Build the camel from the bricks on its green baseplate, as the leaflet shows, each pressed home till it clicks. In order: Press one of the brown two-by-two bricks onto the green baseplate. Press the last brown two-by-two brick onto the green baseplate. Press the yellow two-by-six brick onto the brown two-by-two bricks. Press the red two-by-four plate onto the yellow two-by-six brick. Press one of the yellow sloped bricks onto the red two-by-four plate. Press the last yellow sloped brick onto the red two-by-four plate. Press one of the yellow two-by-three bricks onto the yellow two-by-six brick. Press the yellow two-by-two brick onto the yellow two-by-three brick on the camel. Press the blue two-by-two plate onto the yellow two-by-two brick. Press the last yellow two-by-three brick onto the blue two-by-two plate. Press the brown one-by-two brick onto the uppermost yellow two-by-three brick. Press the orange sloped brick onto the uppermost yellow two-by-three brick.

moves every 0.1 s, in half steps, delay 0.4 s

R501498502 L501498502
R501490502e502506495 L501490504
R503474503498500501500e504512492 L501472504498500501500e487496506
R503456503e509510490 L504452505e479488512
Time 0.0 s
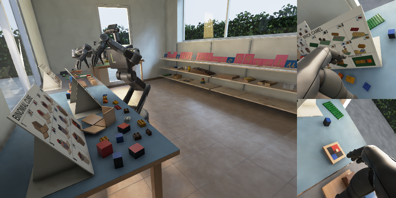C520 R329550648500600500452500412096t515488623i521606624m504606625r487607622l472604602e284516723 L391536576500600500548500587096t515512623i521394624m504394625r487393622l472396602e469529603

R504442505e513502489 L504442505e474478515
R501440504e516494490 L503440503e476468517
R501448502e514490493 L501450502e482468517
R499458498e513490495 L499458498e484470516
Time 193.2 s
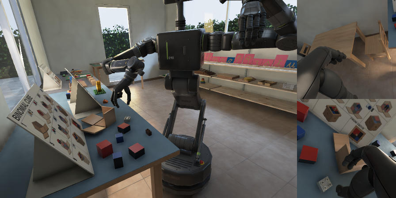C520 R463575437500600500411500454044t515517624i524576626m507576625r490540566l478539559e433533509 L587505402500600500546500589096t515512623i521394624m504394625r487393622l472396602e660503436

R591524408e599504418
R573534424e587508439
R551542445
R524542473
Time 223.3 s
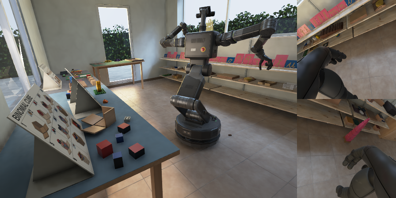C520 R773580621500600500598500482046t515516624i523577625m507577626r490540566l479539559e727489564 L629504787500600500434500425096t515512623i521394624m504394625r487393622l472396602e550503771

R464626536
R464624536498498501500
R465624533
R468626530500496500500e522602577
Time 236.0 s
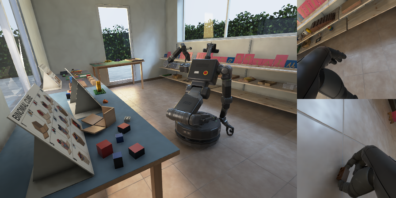C520 R735780658493594465600505493014t515527624i515569625m506544569r490540561l479539555e707661643 L629566788500600501434500425096t515512623i521394624m504394625r487393622l472396602e561573787

R526410489t501513497i502487497m500501498l500501499
R527426491t501514496i502486496r500501498l500501499
R518452492t501515496i502485496m500501499l500501499
R511478494r500501499
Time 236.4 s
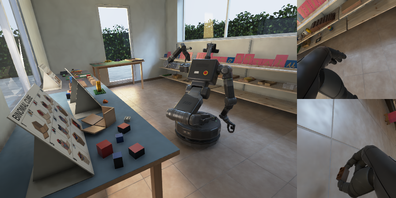C520 R737766657493594466600505493014t515527624i515569626m506544565r490541558l479540553e710656624 L629566788500600501434500425096t515512623i521394624m504394625r487393622l472396602e561573787

Rt501513496i502487497r499501499
Rt500508498i501492498
Rt500507499i501493499m500500501r500501500
R500498500r500500501l501500501
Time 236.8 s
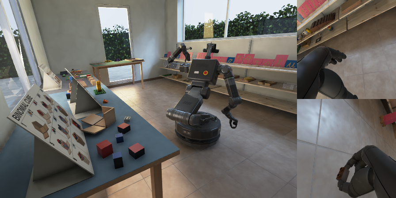C520 R742753655492594466600505493014t515528624i515569625m506545563r490542556l478542551e713652615 L629566788500600501434500425096t515512623i521394624m504394625r487393622l472396602e561573787

R503490501m500499502 L499490496e499494498
R504480501501500497500r500500501e483486499 L498480494e496484495
R505468502e470474504 L497466492501500497500e490468491
R501460502e463462508 L497458492e486456484
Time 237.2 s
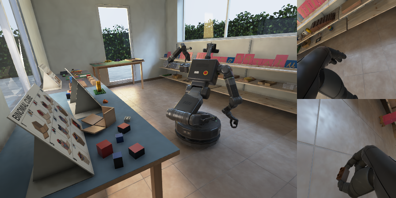C520 R742753655492594465600505493015t515527625i515569625m506545563r490543556l478542551e713652615 L629566788500600501434500425096t515512623i521394624m504394625r487393622l472396602e561573787

R503452503502500499500e467454509 L498450494502500499500e482446479
R503444501e468450507 L499442496e489440485
R503440501e470448504 L499438498e494440489
R500442500e474448505 L501440497e494442489
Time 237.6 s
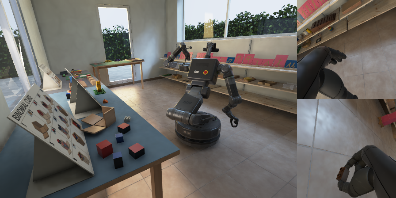C520 R743749656494594466600504493015t515527625i515570626m506544565r490543557l479542552e709647616 L629562787501600501434501425096t515512623i521394624m504394625r487393622l472396602e560568786

R500450500e478450510 L499448498502500499500e488446483
R499454498e482450510 L499452498e485446482
R500454500e483450512 L499454498e482446479
R499454498e484450510 L501452497e485444482
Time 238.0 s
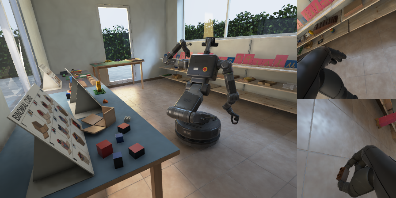C520 R744737656494594467600504493015t515527625i515570626m506544565r490543557l479542552e703637617 L628551787501600501434501425096t515512623i521394624m504394625r487393622l472396602e558556783

R500456500e485452511 L501456497e486448484
R500454500e486452509 L501452497e492448488
R500454500e486450509 L501454497500500500500e491450486
R499456498e489450510 L501454497e489450487
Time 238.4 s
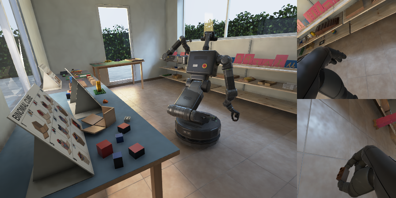C520 R744727656494594467600504493015t515527625i515570626m506544565r490543557l479542552e700627619 L628541786501600502434502425096t515512623i521394624m504394625r487393622l472396602e555545780

R497456499e489450510 L502454499e492450488
R499452498e488450508 L502452499e494450489
R499456496e489450510 L502454499e494452489
R499456496e489450512 L502456499e494452489
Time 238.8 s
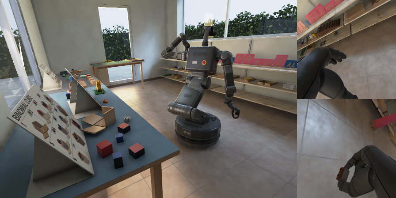C520 R743720656494594467600504493015t515527625i515570626m506544565r490543557l479542552e697618621 L628533786501600502434502425096t515512623i521394624m504394625r487393622l472396602e554535777

R499454498e491448510 L502452499500500500500e497450491
R497452499e491450510 L504452499e497450492
R499454498e491450510 L504454501e500452494
R499454496498500501500e491450510 L504454501e501454496
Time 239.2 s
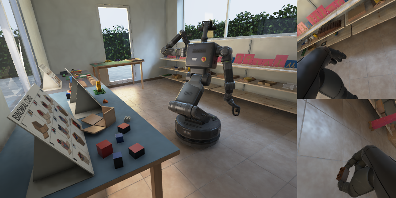C520 R743711656494594467600504493015t515527625i515570626m506544565r490543557l479542552e695608622 L628524787501600501434502425096t515512623i521394624m504394625r487393622l472396602e553526776

R499454496e491450510 L503452501e501454496
R497456497e491450510 L502454499e501454496
R499458498e491452511 L502458499499500503500e501456496
R499464498e495452516 L504464501e498458494
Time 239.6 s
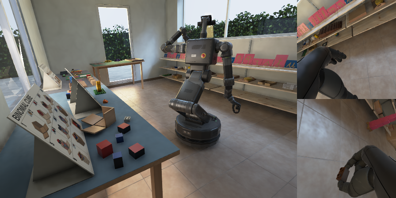C520 R743702656494594467600504493015t515527625i515570626m506544565r490543557l479542552e693598624 L628515787501600501434501425096t515512623i521394624m504394625r487393622l472396602e553516774

R499472498e499456522 L504474501e495466491
R499484498499500503500e498472518 L504484501
R499494498 L503492501
R499500498
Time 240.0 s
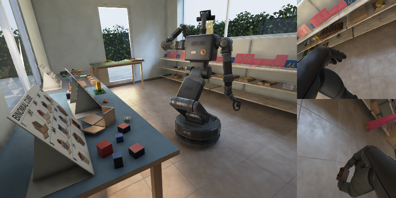C520 R742693655494594466600504493015t515527625i515570626m506544565r490543557l479542552e691588626 L628507787500600501434501425096t515512623i521394624m504394625r487393622l472396602e553508773

hold
hold
hold
R510476505502498499500
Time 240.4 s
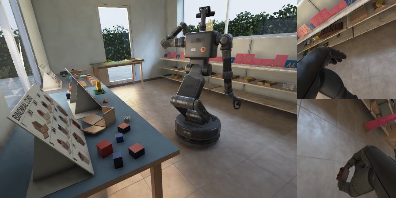C520 R742691655492593465600505493015t515527625i515570626m506544565r490543557l479542552e691585629 L629505787500600500434500425096t515512623i521394624m504394625r487393622l472396602e552505773

R518452511504494501500t502508498r500500501l500499501
R529424518506490500500e497496436
R534406524507488502500t501509497i501491498e506492432
R541386533509486501500t500510497i501490498m500500499r500500499l500500499e513488434
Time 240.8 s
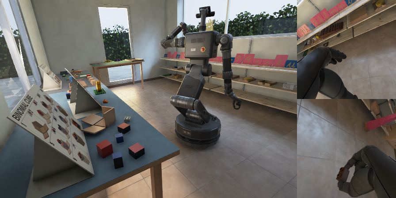C520 R743688655493594466600505494015t515527625i515570626m506544565r490543557l479542552e691585628 L629505787500600501434500425096t515512623i521394624m504394625r487393622l472396602e552505773

R541372534509484501500t500512497i501488497m500501499r500500498e518486441
R543364534511482501500t501513497i502487497l500501498e524482445
R542364530511482502500t501514496i502485496m500501499e531482454
R541368526510484503500t501515496m500500499r500501499e536482462
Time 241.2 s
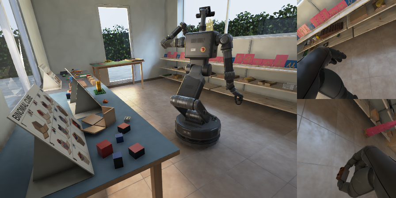C520 R748673659495595470600506501014t516528624i515570626m506544565r490542558l478541553e691584615 L629504787500600501434500425096t515512623i521394624m504394625r487393622l472396602e552505773

R537370528510484503500e541482471
R531368530509484501500e543482477
R527364531511482501500e545480485
R527364529511482501500e548480492
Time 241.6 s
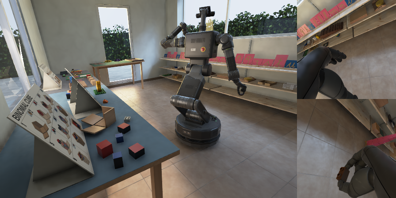C520 R756647666498597476599506513014t516528624i514569625m506545563r490543556l478542551e696580605 L629505787500600501434500425096t515512623i521394624m504394625r487393622l472396602e552505773

R526364527511482502500e552480499
R522364528510484503500e556480510 L502500499
R519362531510484503500e570474514
R517364532509484501500e574468519
